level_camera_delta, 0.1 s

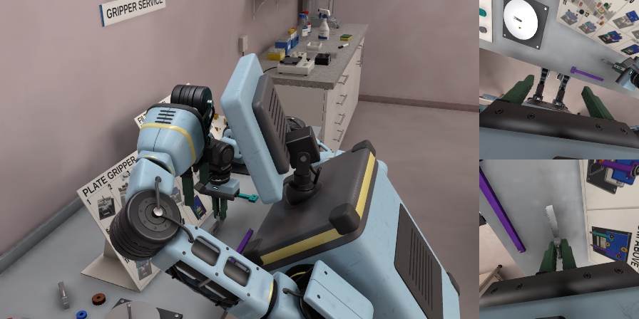R -69 779 1203, 0 100 0, -92 0 40, 11. L -104 532 930, 0 100 0, 24 0 97, 94. Base. Camera 828, -1 44 90, 100 1 0

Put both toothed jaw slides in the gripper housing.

R500465500500501500489 L458510493500475500491 B500500500
